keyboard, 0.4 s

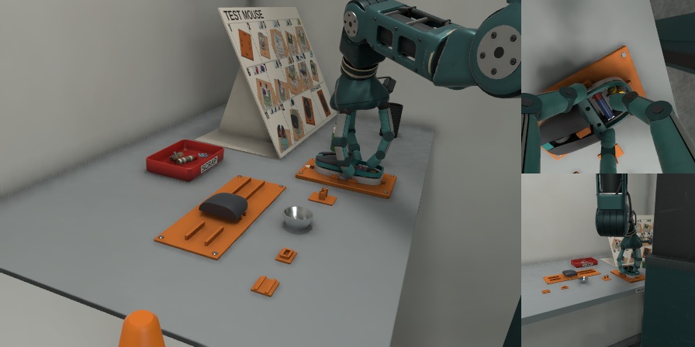R 206 268 758, 22 96 -17, 18 -21 -96, 44, tips 0 -36 152, 9 5 152, -38 22 155. Base. Camera 307, 3 38 93, 100 -8 0

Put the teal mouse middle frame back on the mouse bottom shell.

> f2 i1 x15
